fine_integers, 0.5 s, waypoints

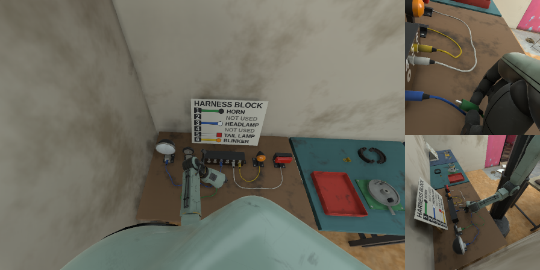R 265 -432 38, 11 -30 -95, -98 -20 -5, 1, tips 22 41 128, 25 67 130, 8 54 76, -13 52 68. Base. Head -51 52. Camera 77 -59 972, 39 -48 -79, -78 -63 0
26507,-43216,3763,22770,-18729,4189,102,2161,4070,12765,2478,6746,12960,830,5419,7584,-1335,5193,6756,0,0,0,-8913,9063

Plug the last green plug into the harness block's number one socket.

33164,-43970,2592,25367,-15216,5389,0,2496,5519,12069,2678,5447,12360,832,5378,7607,-1334,5201,6758,16,0,0,-8906,9064
